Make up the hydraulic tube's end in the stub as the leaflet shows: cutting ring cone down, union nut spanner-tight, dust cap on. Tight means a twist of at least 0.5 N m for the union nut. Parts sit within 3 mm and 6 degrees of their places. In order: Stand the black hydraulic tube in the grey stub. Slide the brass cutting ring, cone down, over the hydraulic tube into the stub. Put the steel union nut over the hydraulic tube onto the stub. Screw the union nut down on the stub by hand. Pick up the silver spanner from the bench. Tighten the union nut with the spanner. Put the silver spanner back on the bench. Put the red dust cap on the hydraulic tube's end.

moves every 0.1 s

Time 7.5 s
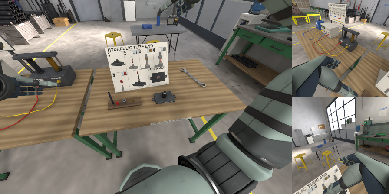C549 R521513371443554562573500568081t513490603i518589604m503589605r489590602e573511286 L413556312533568566594472482080t513510603i518411604m503411605r489410602e399519217 E476549

R500499499 L500499499
R501497499 L500497499
R501491499e499492501 L501491499e500491501
R500483498e500483501 L501483499e500483501
R500476498e499477500 L501476498e500477501
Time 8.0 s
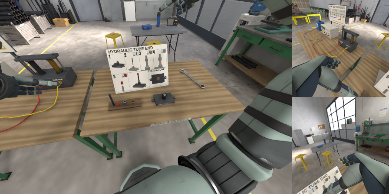C549 R521512371443554561573500568081t513490603i518589604m503589605r489590602e572512285 L413556312533568566594472482080t513510603i518411604m503411605r489410602e399520217 E476549

R501472498e496476500 L500472498e501476500
R501473499e497477500 L500473499e502477501
R500478499e499479501 L500478499e500479501
R500480499e500479501 L501480499e499480501
R501479499e500479501 L501479499e500479501
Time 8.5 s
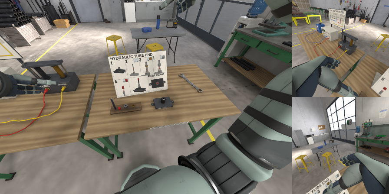C549 R521511371443554561573500568081t513490603i518589604m503589605r489590602e572512285 L413555312533568566594472482080t513510603i518411604m503411605r489410602e399520216 E476549

R501480499e501480501 L500481499e499480501
R501486498e503483502 L500486499e498483501
hold
hold
hold
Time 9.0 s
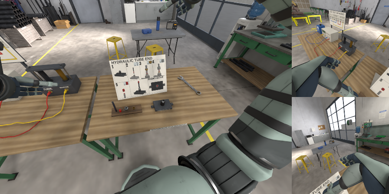C549 R521513371443554561573500568081t513490603i518589604m503589605r489590602e573511286 L413557312533568566594472482080t513510603i518411604m503411605r489410602e399519217 E476549

hold
L501499498
B500500498
B501497491
B502493478
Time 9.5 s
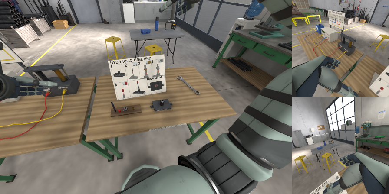C549 R521512371443554562573500568081t513490603i518589604m503589605r489590602e573511286 L413556312533568566594471482080t513510603i518411604m503411605r489410602e399519216 E476549

B502489464
B503486451
B504483441
B504480433
B504478427
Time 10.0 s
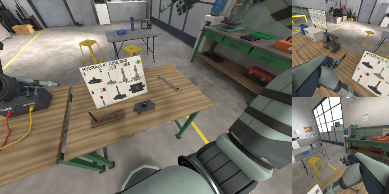C549 R521513371443554561573500568081t513490603i518589604m503589605r489590602e570511286 L413557312533568566594471482080t513510603i518411604m503411605r489410602e398519213 E476549

B504478424
B505478423
B505478427
B504480432
B503482440
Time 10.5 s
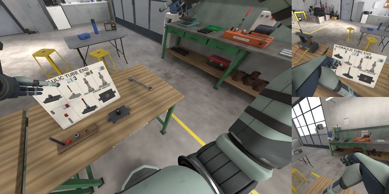C549 R521513371443554561573500568081t513490603i518589604m503589605r489590602e570511286 L413556312533568566594472482080t513510603i518411604m503411605r489410602e398519213 E476549

B503485450
B503489462
B502494476
hold
hold
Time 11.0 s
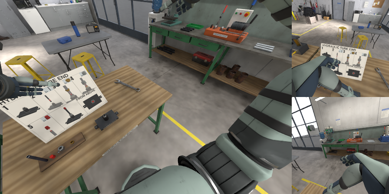C549 R521513371443554561573500568081t513490603i518589604m503589605r489590602e572511285 L413556312533568566594472482080t513510603i518411604m503411605r489410602e398519216 E476549

hold
hold
hold
hold
E508500
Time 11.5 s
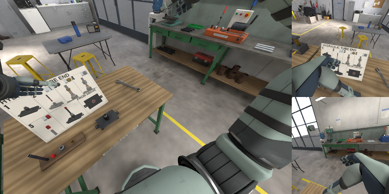C549 R521513371443554562573500568081t513490603i518589604m503589605r489590602e572511285 L413556312533568566594472482080t513510603i518411604m503411605r489410602e399519217 E476549

E531500
E564500
E597501
E622501
E631501
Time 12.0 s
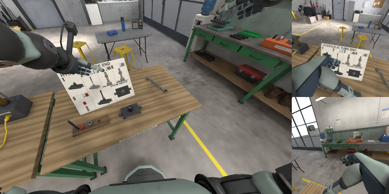C549 R576513350473554579595500533081t513490603i518589604m503589605r489590602e589511251 L454556340557568547579472445080t513510603i518411604m503411605r489410602e402519259 E500549

E624501
E601501
E566500
hold
hold
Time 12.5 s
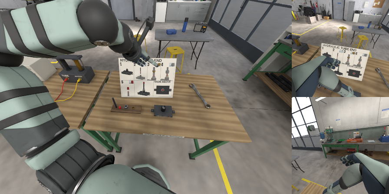C549 R619513307508554584599500490081t513490603i518589604m503589605r489590602e589511212 L503556349571568519549472417080t513510603i518411604m503411605r489410602e422519297 E525549

hold
hold
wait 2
R497507501499495499500 L493505503501502502500t500499500i500501500m500501500r500501500
R495515504497489499500 L486512509503505504500t500496501i500504501m500504500r500505500
R495520507496485498500 L478520516505508506500t500493501i500507501m500508500r500508500
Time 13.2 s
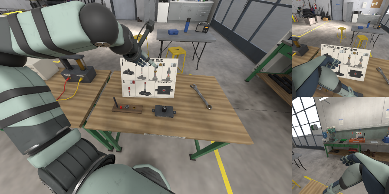C549 R619516307504556583600499496081t513490603i518589604m503589605r489590602e592513210 L502559351570569517546475415080t513509604i518413605m503412605r489412602e420521298 E525549

R494523508496483498500 L472526522506511507500t500490501i500509501m500510500r500510500
R493525508496481498500 L467530525507512508500t500489500i500511500m500511500r500510500
R492524508496481498500e523522497 L465532526508513509500t500489500i500511500m500511500r500511500
R493523508496482498500e523523501 L464532523508513510500t500489500i500511500m500511500r500511500
R494524508496482498500e522523504 L462532520507514510500t500489500i500510500m500511500r500511500e471544503
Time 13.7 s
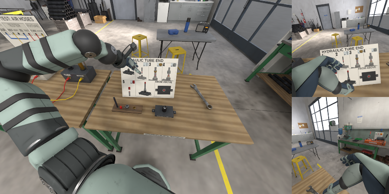C549 R615527311482562577597496526081t513490603i518589604m503589605r489590602e603523207 L487573362563577512530490405055t513495604i518427605m503426605r490426602e405538301 E525549

R494525508496482498500e520523504 L459531512506514509500t500497500i500503500m500505500r500506500e469550498
R493525508496482498500e516520504 L456531503505514508500t500489499i500505500r500505500e469552491
R492524508496482498500 L455529492503514508500t500501500i500502500m500501500r500501500e472553485
R493524507495482498500 L455526485502513508500t500498500i500505500m500505500r500504500
R494525508495482498500 L456526482501512507500t500497500m500502500
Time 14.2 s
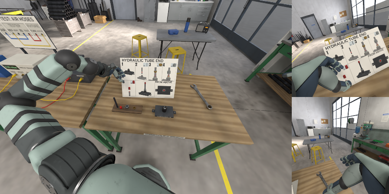C549 R610543316460569560581496559081t513490603i518589604m503589605r489590602e611533208 L462591363551586503504501400038t513486604i518436606m503435605r490435602e390566295 E525549

R494525509496481498500 L457525482500513507500t501480496i500511498m500505499e486544478
R494525509497482498500 L457525481500513507500t500499500i500501500m500501500e488533475
R493525508497482497500 L456525481500512507500t500498500i500501500m500502500e489526471
R493525508497482497500 L456525481500512507500t499508502i500495501e491519472
R493524508498482497500 L461526483500512506500e492510473
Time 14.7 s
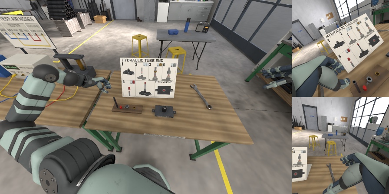C549 R607555320448575541559497581081t513490603i518589604m503589605r489590602e614537214 L440604354542591494484501401027t513479604i518441605m503438605r490438602e383584281 E525549

R493525509498482496500 L480532490500508505500i500498500e494504479
R493525509499482496500 L500536497e497502489
R494526509499482496500 L510530501500501501500
R495526509499482496500 L509521501
R493525509500482495500 L505510500
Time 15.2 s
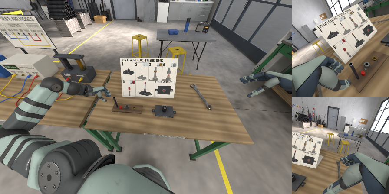C549 R603570325443580518526497597081t513490603i518589604m503589605r489590602e614540223 L435621352536593490474500403031t512483605i518438605m503439605r490438602e382586275 E525549

R491524508500482495500
R491524507500482495500
R491524508500482495500
R492525509500482495500
R492525509500482496500
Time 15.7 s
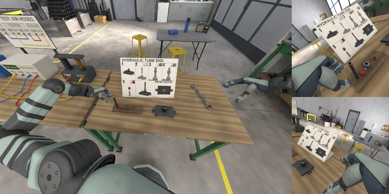C549 R598584330448586499492496600081t513490603i518589604m503589605r489590602e612542236 L436622352536593490475500403031t512483605i518438605m503439605r490438602e382586275 E525549

R492525509500483496500
R491525508500482495500
R491525508500482495500
R491525508500483495500
R493521507500485496500
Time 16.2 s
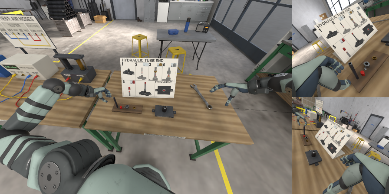C549 R594596334457589484463499593081t513490603i518589604m503589605r489590602e606546251 L436622351536593490474500403031t512483605i518438605m503439605r490438602e382586274 E525549

R495516505501488497500
R498509502501493498500
R499503499
hold
hold
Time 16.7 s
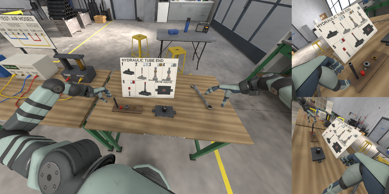C549 R592602336464591479449500586081t513490603i518589604m503589605r489590602e603549256 L436622351536593490474500403031t512483605i518438605m503439605r490438602e382586274 E525549

hold
hold
R501499498
L501498498
hold
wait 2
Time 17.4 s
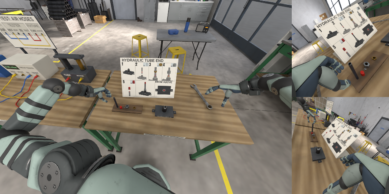C549 R593602336464591479449500586081t513490603i518589604m503589605r489590602e603548256 L436621351536593490474500403031t512483605i518438605m503439605r490438602e382586274 E525549

L506503502t500496499i500504500m500503500r500504500
L512506505t501494499i500502500m500501500
L515507506t501490498i500504499m500502499
L516506505t500499500i500502500m500502500
L514504502t500499500i500502500m500501500
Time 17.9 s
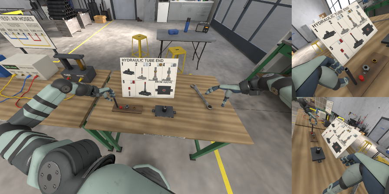C549 R593602336464591479449500586081t513490603i518589604m503589605r489590602e603548256 L441624354536593490474500403021t513475604i518442605m504441605r490442602e383584278 E525549

L512503498t500504501i500500501
L507501497m500501500
hold
hold
Lt500498500i500504499r500502500
Lt500495500i500507499m500504500r500505500
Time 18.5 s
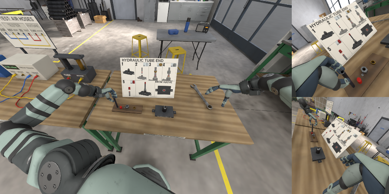C549 R593602336464591479449500586081t513490603i518589604m503589605r489590602e603548256 L445625354536593490474500403022t513478605i518444605m504443605r490443602e383583279 E525549

Li500506500r500505500
Lt500495500i500504500m500504500r500505500
Lt500495500i500504500m500504500r500505500
Li500505500m500504500r500505500
Lt499495500i500505500m500504500r500505500
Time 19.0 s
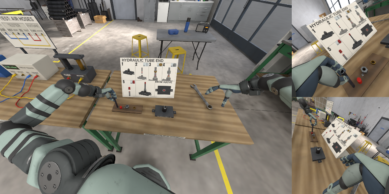C549 R593602336464591479449500586081t513490603i518589604m503589605r489590602e603548256 L445625354536593490474500403009t513472605i518451606m504449605r490451602e383583279 E525549

Lt499500500i500500499m500504500r500505500
L500498499i500499499m500504500r500505500
L500491499m500505500r500505500
L501482499m500505500
L503477498m500505500
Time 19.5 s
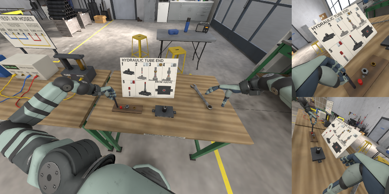C549 R593602336464591479449500586081t513490603i518589604m503589605r489590602e603548256 L444622354536593490475500403007t512473605i518450605m504455605r490457602e383583280 E525549

L507474497t501494499i500502500m500499500r500499500
L520476496t501489497i500505499m500500499r500499500
L534480495t501487496i500506498m500500498r500500499
L545482494t500499500i500501500m500502500r500501500
L550484493501500500500t500501502i500502501m500502501
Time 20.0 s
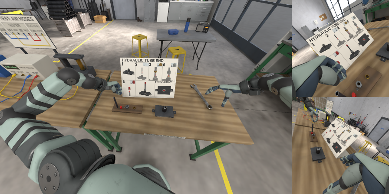C549 R593602336464591479449500586081t513490603i518589604m503589605r489590602e603548256 L457611353536593490475500403000t513463603i518454604m504456604r490458602e386576289 E525549

L553487493502500501500t500501502
L553490492502501501500t500498501i500504500
L554494492502502502500t500498499i500501499
L554498493503503502500t501493498i499504499m500502499
L554499493503503502500t501489496i499506498m500504498
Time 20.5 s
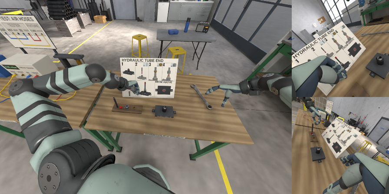C549 R593602336464591479449500586081t513490603i518589604m503589605r489590602e603548256 L488607350532594493471503404000t513464604i518455605m503458605r490458602e400559306 E525549

L554499493503502502500
L554499492503502502500e553477530
L553499492503502502500
L552499492503502502500
L549499492503502502500
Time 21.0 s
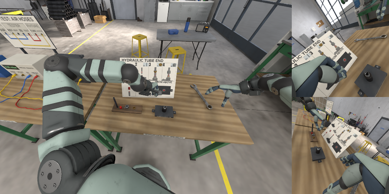C549 R592602335464591479449500586081t513490603i518589604m503589605r489590602e603548256 L516607346528596497468506406000t513462604i517455606m503459605r490458602e427546320 E525549

L540501493503502501500
L531504495
L522505497
L516505498
L508502499
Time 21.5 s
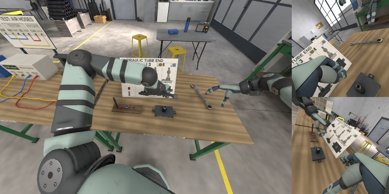C549 R592602335464591479449500586081t513490603i518589604m503589605r489590602e603548256 L530609345527596498466508406000t513462604i517455606m503459605r490458602e445543324 E525549

hold
hold
hold
L499500499
L498500500t501492497m500502499e500505502
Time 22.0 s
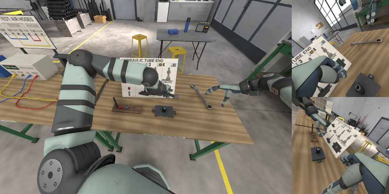C549 R592602335464591479449500586081t513490603i518589604m503589605r489590602e603548256 L530609345527596498466508406000t513462604i517455606m503459605r490458602e446543324 E525549

L491500504t501499499i500501499m500497500r500495500e491507502
L481500511499500500500t500511500i500490500m500488501r500490500e480509501
L469500518498499500500t500519500i500484500m500485500r500481501
L459500524497499499500t500519501i500485500m500484500r500486500
L454501528497499499500m500489500r500490499
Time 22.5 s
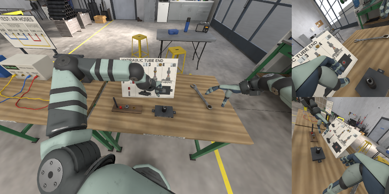C549 R592602335464591479449500586081t513490603i518589604m503589605r489590602e603548256 L518610352528596496467506406021t513477604i518442605m503445605r489442603e432548323 E525549

L451502530497499499500i500496500r500496499
L451501528497498499500t500502500
L450501524497498499500
L448500516498499499500e463518482
L444500507498499499500e460521477
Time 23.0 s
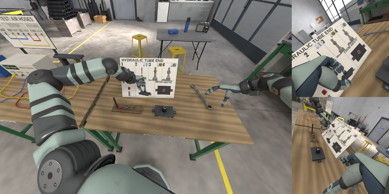C549 R592602335464591479449500586081t513490603i518589604m503589605r489590602e603548255 L489610366530595492470501405032t513483605i518438605m503439605r489438602e410556314 E525549

L443500497498498499500
L444499490499498498500
L445500486
L446500484500499499500
L447500484499499499500
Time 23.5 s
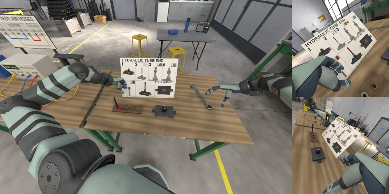C549 R593602336464591479449500586081t513490603i518589604m503589605r489590602e603548256 L463611362533594491472501404032t513483605i518438605m503439605r489438602e391569296 E525549

L447501484499498498500
L447501484
L449502485499499499500
L464511489499499499500
L481522495
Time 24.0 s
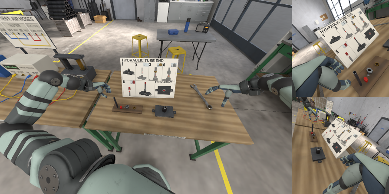C549 R593602336464591479449500586081t513490603i518589604m503589605r489590602e603548256 L436615354536593491475500403032t513483605i518438605m503439605r489438602e383584280 E525549

L495524499
L501520500
L502511499
L501503499
hold
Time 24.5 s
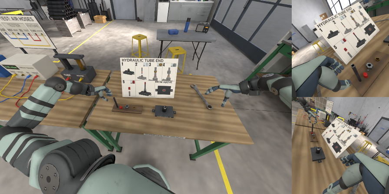C549 R593602336464591479449500586081t513490603i518589604m503589605r489590602e603548256 L436622354536593491475500403032t513483605i518438605m503439605r489438602e383586277 E525549

hold
L507502499t500497500i500502500m500502500r500501500
L513505498i500501500m500501500r500504500
L516506498t500493498i500504499m500502499
L516505498t500498500i500503500m500503500r500502500
